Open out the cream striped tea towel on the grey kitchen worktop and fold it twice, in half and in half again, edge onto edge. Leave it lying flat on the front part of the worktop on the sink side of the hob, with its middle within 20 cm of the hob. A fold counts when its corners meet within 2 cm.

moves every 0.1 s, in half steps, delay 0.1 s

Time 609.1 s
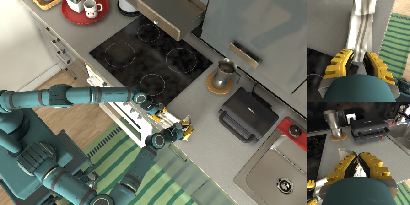C564 R550797361582534545551490415001e460774270 L519821387556581483445521419025e411760382

R506498497 L493510487488482514500
R504498497 L496516491491488509500
L498522495495494504500
L501518498
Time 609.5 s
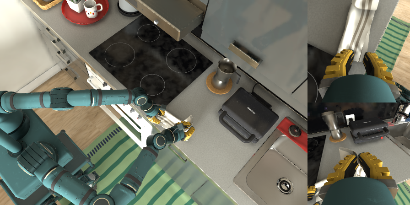C564 R551797360582534545551491414001e460774271 L517823385551584483453510412025e411763381

L503512499
hold
hold
hold
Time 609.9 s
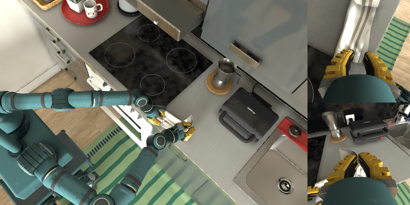C564 R551797360582534545551491414001e460774271 L518825385551584483453510412025e412765381

hold
hold
hold
hold
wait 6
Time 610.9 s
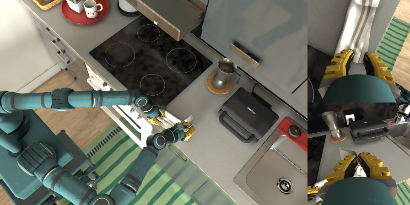C564 R551797360582534545551491414001e460774271 L518825385551584483453510412025e412765381

hold
hold
hold
hold
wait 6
